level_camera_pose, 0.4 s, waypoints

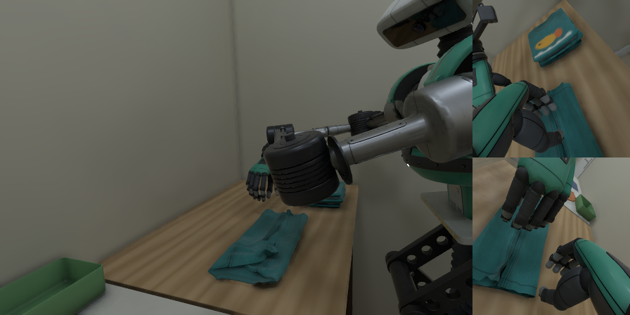R 84 285 971, -6 99 -8, -54 -10 -83, 32, tips 15 23 124, 21 70 125, 3 70 125, -13 71 122, -28 73 109. L 150 263 849, -2 100 -8, -25 -9 -96, 34, tips 15 -23 125, 21 -71 126, 4 -71 125, -13 -72 122, -28 -73 109. Base. Camera 1160, -1 15 99, 100 6 0
R521571493494599492446490417032t500500500i500500500m500500500r500500500l500500500 L537566462498600492475491404034t500500500i500500500m500500500r500500500l500500500 B500500500

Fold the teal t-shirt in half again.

R524576495496599488467488406033t500499500l500499500 L548573481496599490462489408035t500501500i500499500l501499500
